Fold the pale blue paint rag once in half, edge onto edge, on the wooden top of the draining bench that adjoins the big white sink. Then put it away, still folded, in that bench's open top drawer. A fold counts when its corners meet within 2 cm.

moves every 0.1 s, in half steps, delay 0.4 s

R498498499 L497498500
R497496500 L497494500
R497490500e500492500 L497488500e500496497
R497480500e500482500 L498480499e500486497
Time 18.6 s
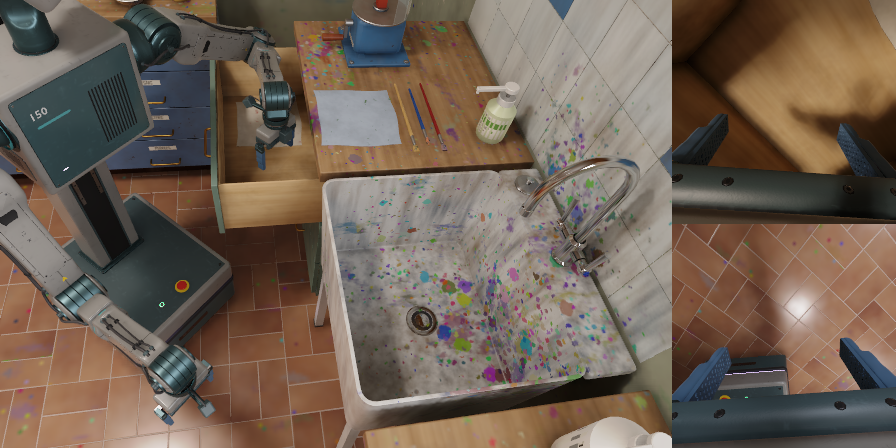C555 R451784325500600500441500419110e383763375 L488755487500600500559500581110e466726571

R500470500e500470500 L498470499e497478498
R500462500e500462500 L499462502e498468499
R500454500e501454498 L499452502e498458499
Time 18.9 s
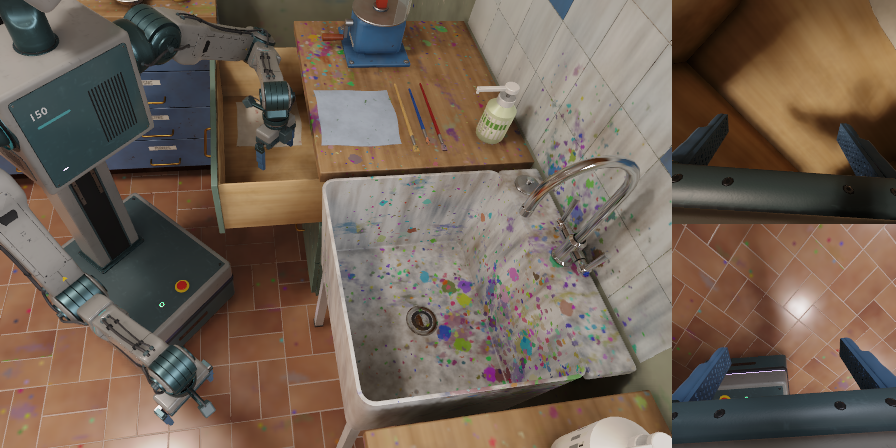C555 R451784325500600500441500419110e383763375 L488755487500600500559500581110e467725571

R497446500e501450498 L499444502e503450500
R497436500e502446497 L497436500e507442500
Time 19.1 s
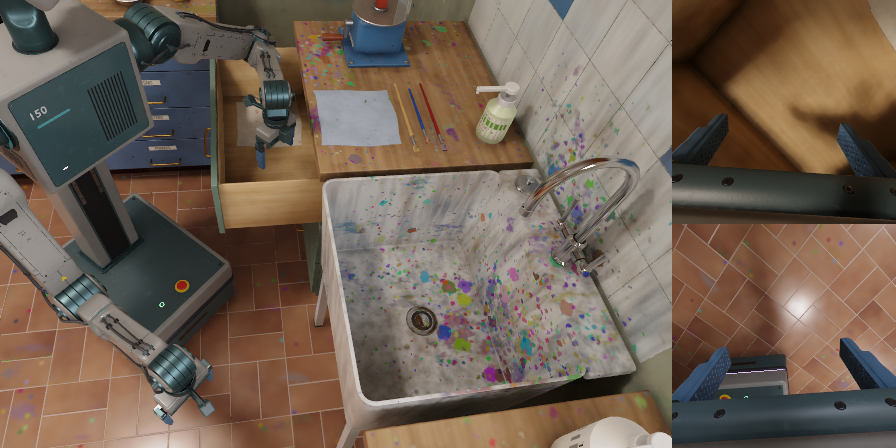C555 R451782325500600500441500419110e383760375 L488753487500600500559500581110e466723571

R497436500e502446497 L497436500e506444499
R498440499e502446497 L497438500e504446498
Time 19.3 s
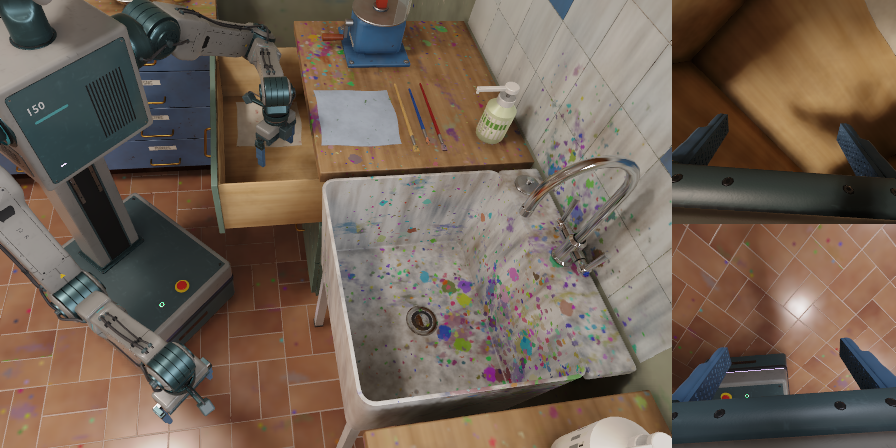C555 R451779325500600500441500419110e383756375 L488749487500600500559500581110e466719571

R498446499e501448498 L497444500e500452497
R498446499e501448498 L497446500e500452497
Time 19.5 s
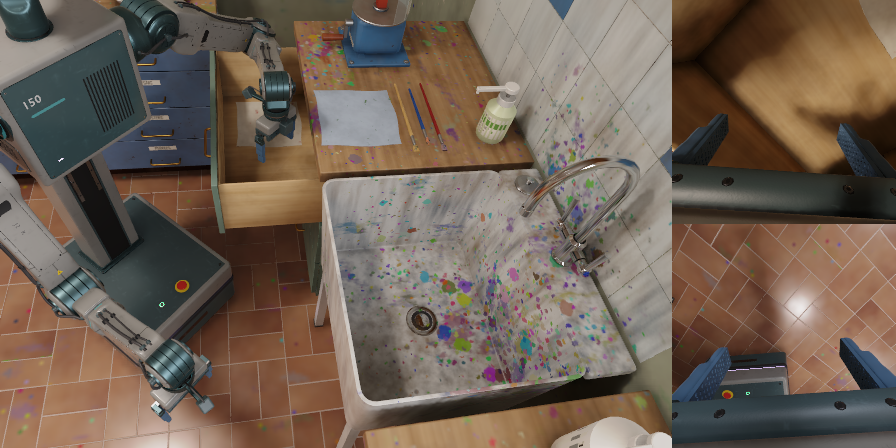C555 R451774325500600500441500419110e383752374 L488744487500600500559500581110e467714571

R497446500e501448498 L497446500e498452499
R497444500e501448498 L497444500e500450497
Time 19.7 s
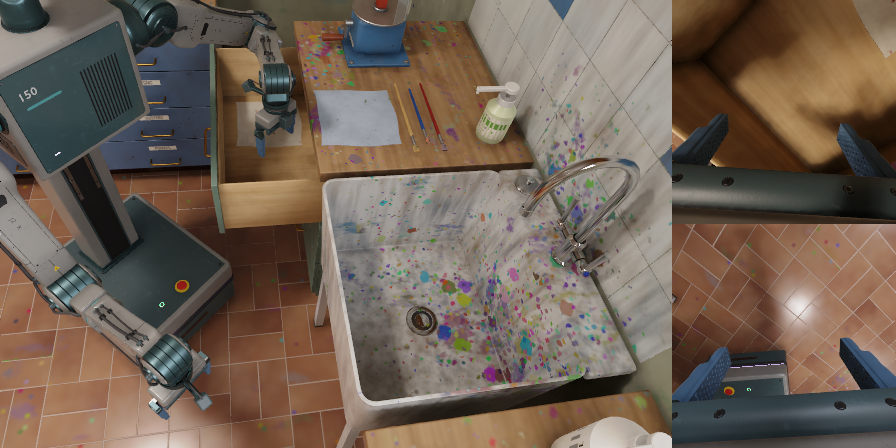C555 R451768325500600500441500419110e383747374 L488739487500600500559500581110e468709571

R497448500e500448500 L497446500e498454499
R497446500e501448498 L497446500e500452497
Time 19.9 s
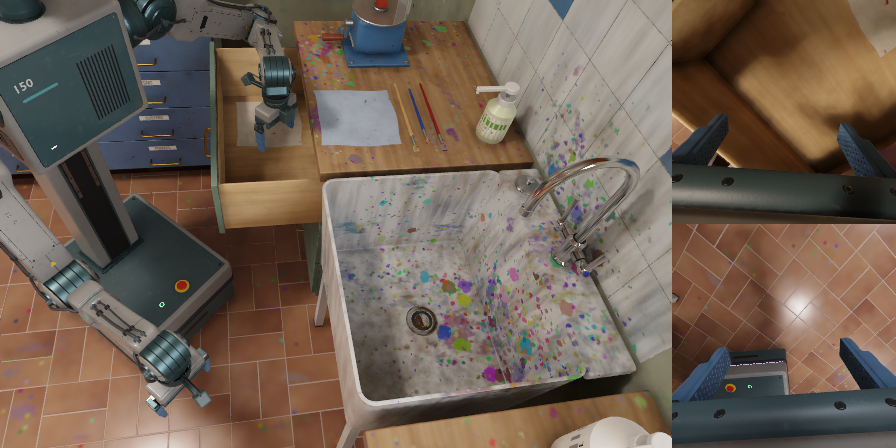C555 R451764325500600500441500419110e384742374 L488734487500600500559500581110e468704571

R497448500e500448500 L497448500e498454499
R498448499e500448500 L497448500e497454498
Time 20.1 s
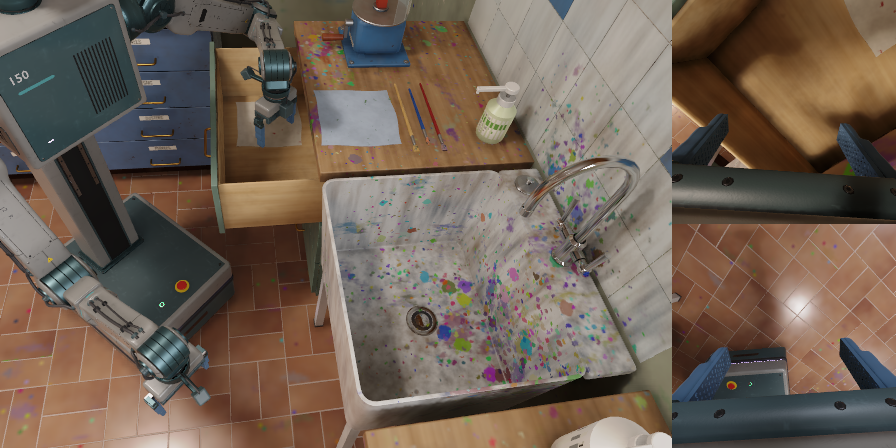C555 R451759325500600500441500419110e384738374 L488730487500600500559500581110e468699571

R498448499e500448500 L497446500e498452499
R498448499e500448500 L497446500e500454497
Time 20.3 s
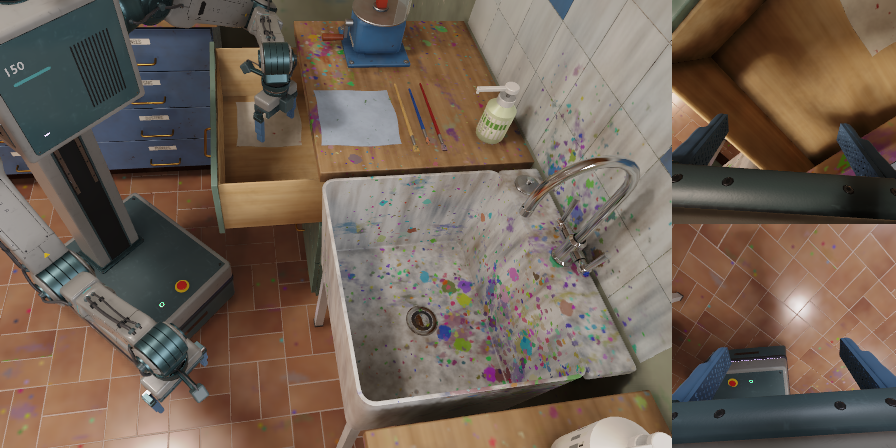C555 R451755325500600500441500419110e384733374 L488725487500600500559500581110e468695571

R497446500e501448498 L497444500e501452498
R497446500e501448498 L497446500e500454497
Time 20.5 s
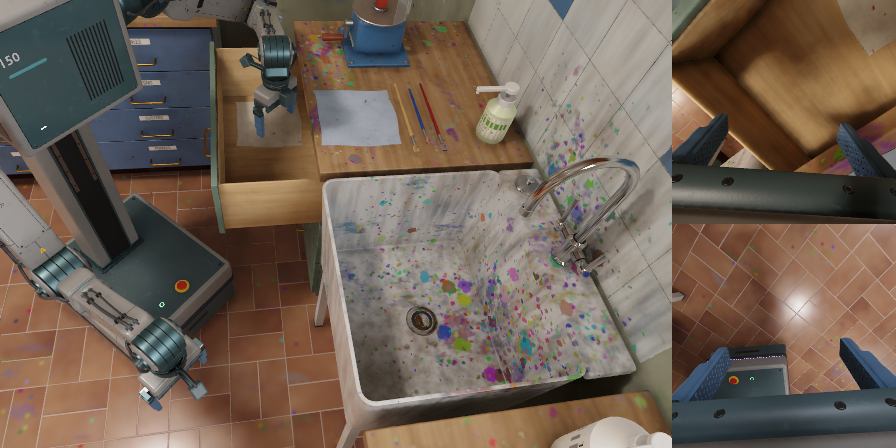C555 R451750325500600500441500419110e383729374 L488720487500600500559500581110e468690571

R497446500e501448498 L497446500e500452497
R497448500e500448500 L497448500e498454499
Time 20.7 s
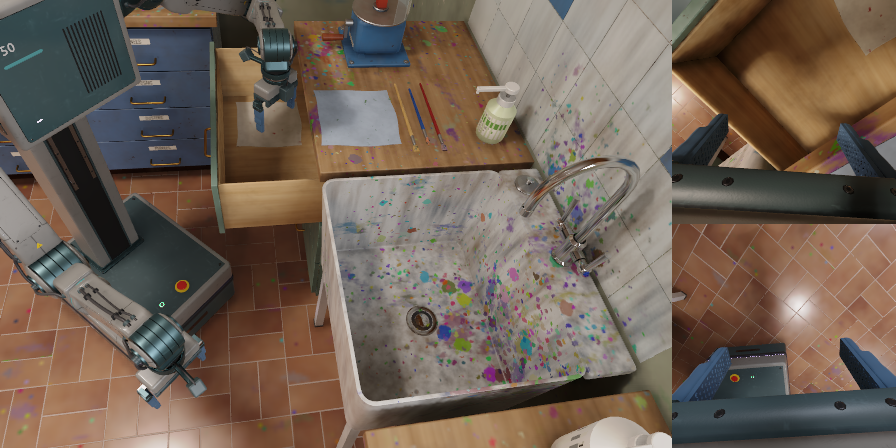C555 R451746325500600500441500419110e383724374 L488716487500600500559500581110e468686571

R497448500e501448498 L497446500e500454497
R498450499e500448500 L497448500e498456496
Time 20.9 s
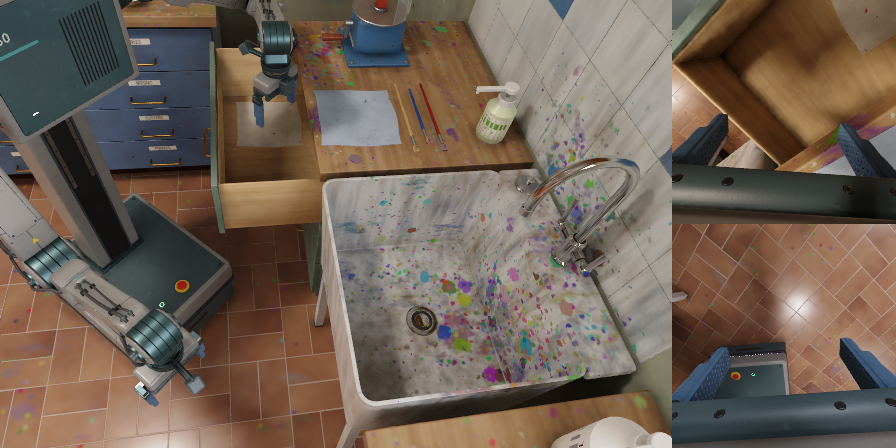C555 R451741325500600500441500419110e383720374 L488711487500600500559500581110e468681571

R498446499e501448498 L497446500e500452497
R498446499e501448498 L497446500e500452497
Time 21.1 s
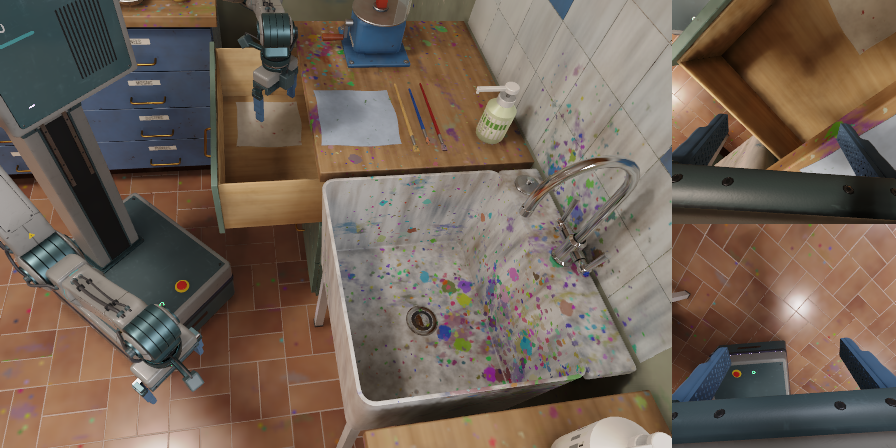C555 R451736325500600500441500419110e383715374 L488707487500600500559500581110e468677571

R497446500e501448498 L497446500e500454497
R497448500e500448500 L497446500e500454497
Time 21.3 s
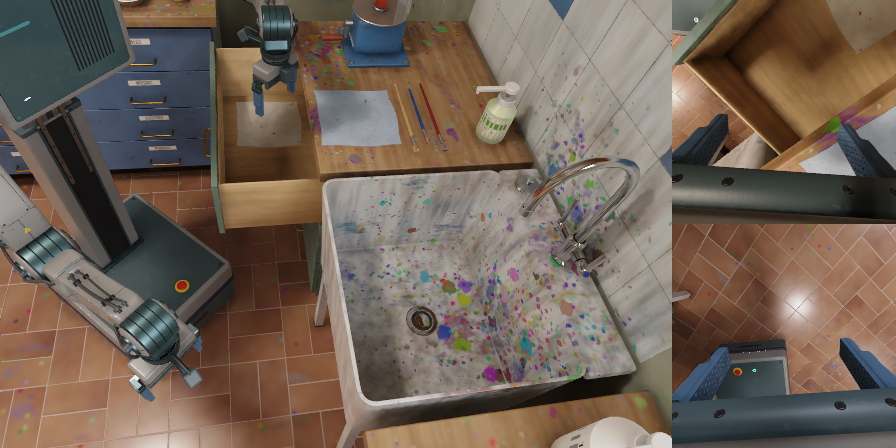C555 R451732325500600500441500419110e383711374 L488702487500600500559500581110e468672571

R497448500e500448500 L497448500e498454496
R497448500e500448500 L497448500e500454497
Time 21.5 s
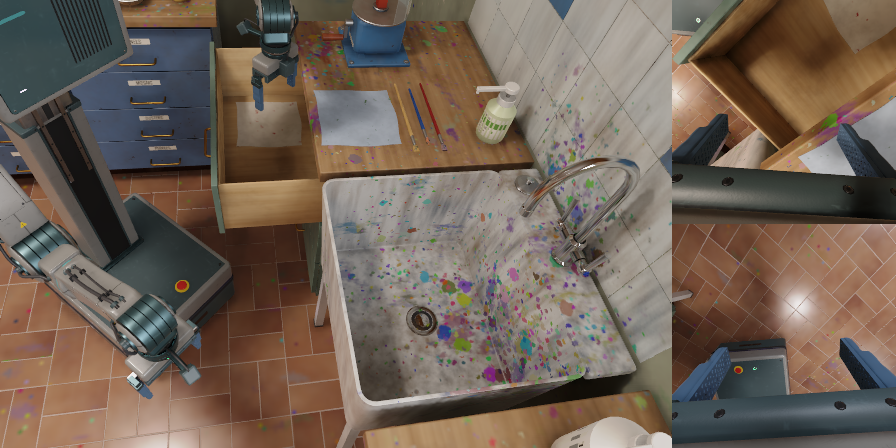C555 R451728325500600500441500419110e383706374 L488698487500600500559500581110e468668571

R497448500e501448498 L497446500e500454497
R497448500e501448498 L497446500e500454497
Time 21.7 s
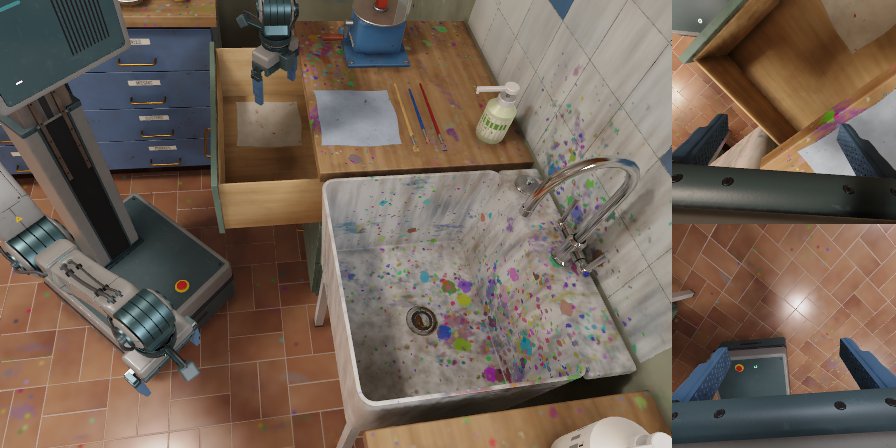C555 R451723325500600500441500419110e383702374 L488693487500600500559500581110e468663571

R498450499e500448500 L497450500e497456498
R498458499e499450502 L497458500e491464496
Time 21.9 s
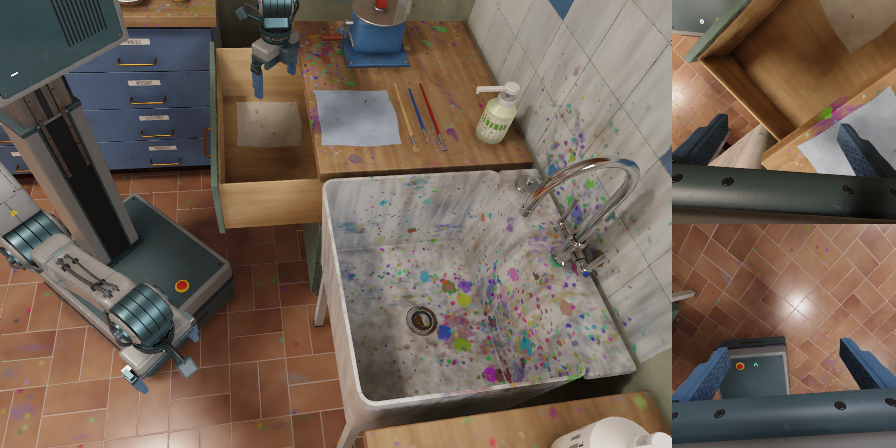C555 R451719325500600500441500419110e383697374 L488689487500600500559500581110e467659571

R497468500e499460502 L497468500e491474496
R497478500e499474502 L497476500e494484495
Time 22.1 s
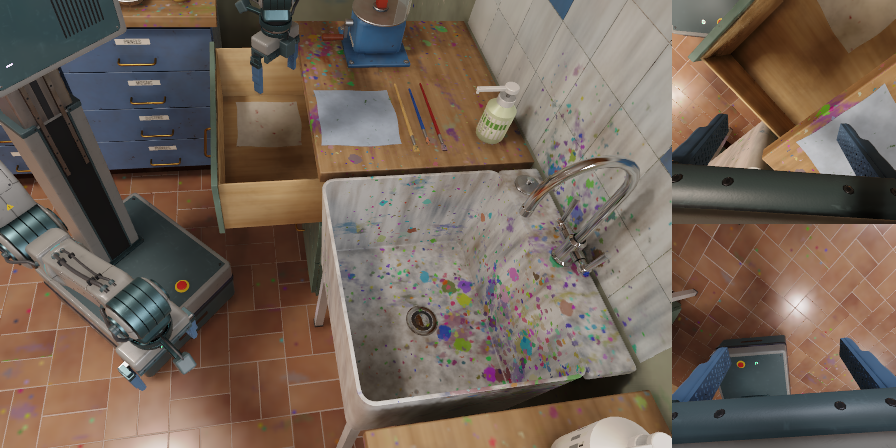C555 R451714325500600500441500419110e383693374 L488684487500600500559500581110e468654571

hold
hold
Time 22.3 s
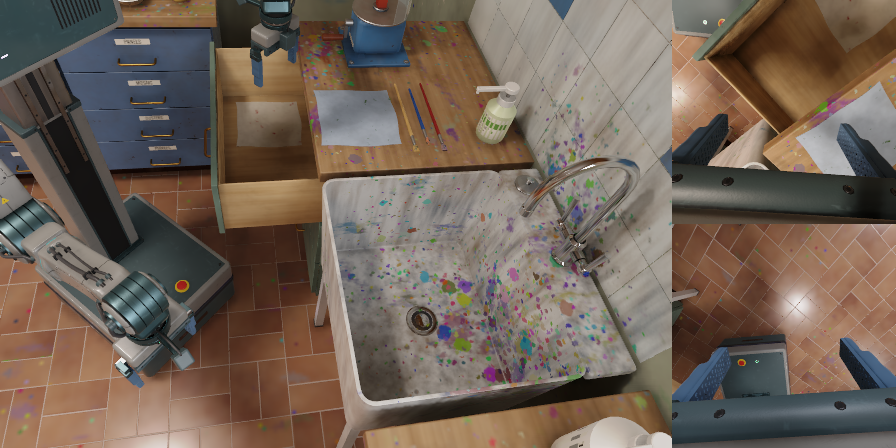C555 R451710325500600500441500419110e383688374 L488680487500600500559500581110e467650571

hold
L514510505500508500500
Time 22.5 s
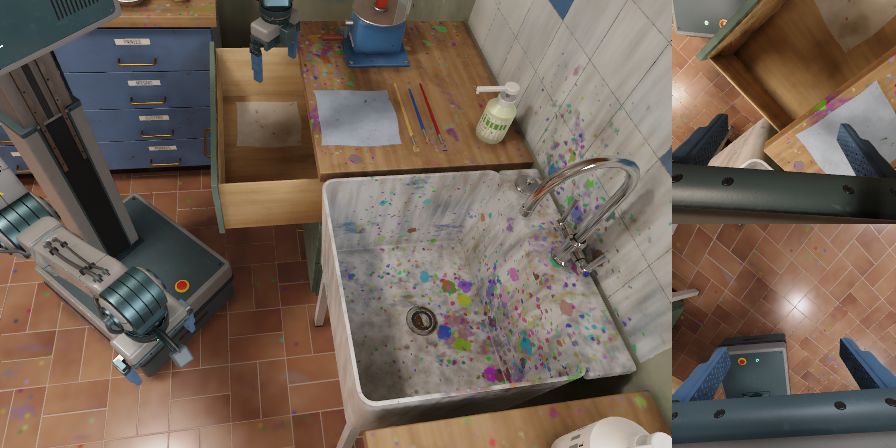C555 R451708325500600500441500419110e383685375 L488678487500600500559500581110e466648571

L531526509500518500494
L556548515500532500500
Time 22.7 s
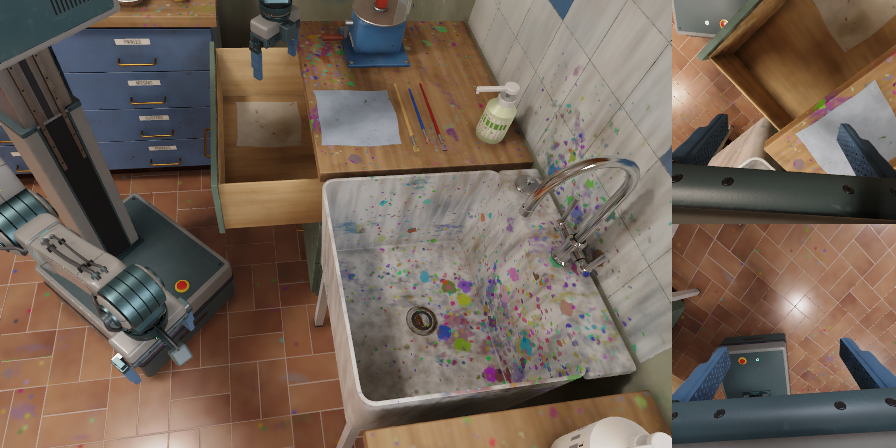C555 R451707325500600500441500419110e383685375 L488677487500600500559500581110e466648571

L575566520500544500490
L589578525500550497500
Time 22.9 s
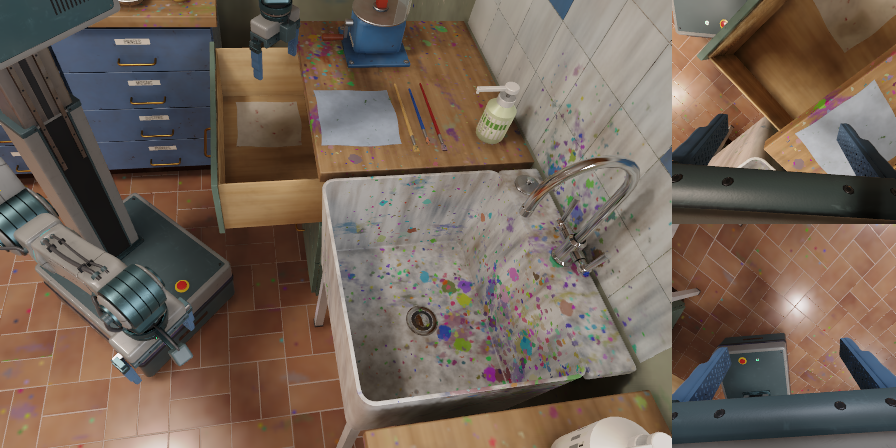C555 R451707325500600500441500419110e383685375 L488677487500600500559500581110e466648571

L595582524500554497491
L596584526500554497500
